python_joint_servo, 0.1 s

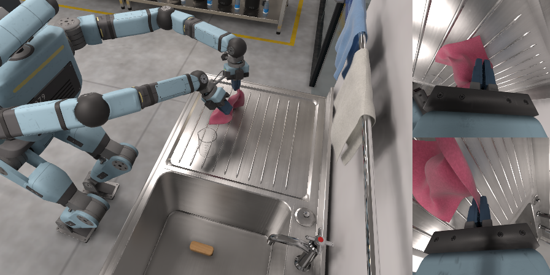R joints 102 -15 -117 50 -101 53 6, 776 183 990, 67 9 -74, 72 -35 60, 2. L joints 91 38 -87 65 94 -85 -30, 774 336 986, 8 -14 -99, 84 54 -1, 2. Torso joints 217. Camera 945 -663 1831, -19 62 -76, 96 29 0
right.servo_j([1.784, -0.266, -2.046, 0.875, -1.768, 0.930, 0.102])
right.gripper.move(0.002)
left.servo_j([1.580, 0.656, -1.524, 1.131, 1.644, -1.479, -0.531])
left.gripper.move(0.002)
torso.move(0.217)

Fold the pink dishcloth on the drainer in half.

right.servo_j([1.757, -0.275, -2.053, 0.823, -1.775, 0.909, 0.071])
right.gripper.move(0.000)
left.servo_j([1.568, 0.619, -1.524, 1.070, 1.627, -1.460, -0.514])
left.gripper.move(0.000)
